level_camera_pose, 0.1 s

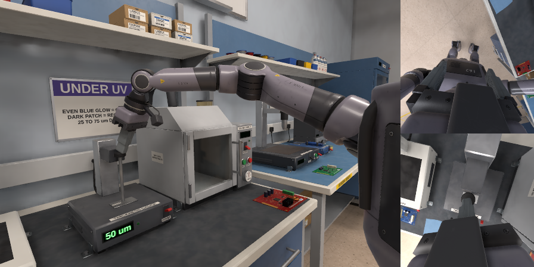R -233 118 662, -41 90 15, 37 1 93, 0. L 93 -140 177, 0 100 0, 2 0 100, 94. Camera 365, 0 12 99, 100 3 0
R442530416459590515537501593000 L523465294500600500502500600094

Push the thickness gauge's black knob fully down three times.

R442522416459590515537501593000
